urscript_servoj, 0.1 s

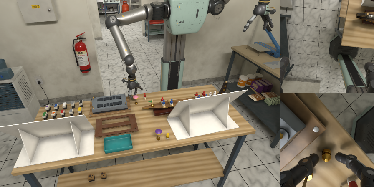R joints 78 80 -126 103 -43 -12 -32, 327 -487 28, 0 0 -100, -77 64 0, 27, tips 0 -23 145, 23 103 129, 0 21 146, -23 102 129. L joints -6 142 17 121 -62 45 -126, 418 341 497, 0 0 -100, 0 -100 0, 126, tips 0 76 145, 23 -102 129, 0 -74 147, -23 -102 129. Torso joints 907. Base. Camera 1442 -633 850, -80 15 -58, 20 98 -3
servoj([1.3569, 1.3897, -2.1999, 1.7937, -0.7453, -0.2050, -0.5551]) # right
rq_move(200) # right
set_thumb([0.000, -0.023, 0.145]) # right
set_index([0.023, 0.103, 0.129]) # right
set_middle([0.000, 0.021, 0.146]) # right
set_ring([-0.023, 0.102, 0.129]) # right
servoj([-0.1129, 2.4759, 0.3051, 2.1076, -1.0753, 0.7908, -2.1918]) # left
rq_move(0) # left
set_thumb([0.000, 0.076, 0.145]) # left
set_index([0.023, -0.102, 0.129]) # left
set_middle([0.000, -0.074, 0.147]) # left
set_ring([-0.023, -0.102, 0.129]) # left
set_torso([0.907])
set_base([0.000, 0.000, 0.0000])

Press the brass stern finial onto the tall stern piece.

servoj([1.3486, 1.3845, -2.2018, 1.7895, -0.7348, -0.2057, -0.5551]) # right
set_index([0.023, 0.102, 0.130]) # right
set_middle([0.000, 0.022, 0.146]) # right
set_ring([-0.023, 0.102, 0.130]) # right
set_index([0.023, -0.103, 0.129]) # left
set_ring([-0.023, -0.103, 0.129]) # left
set_base([0.000, 0.000, -0.0001])
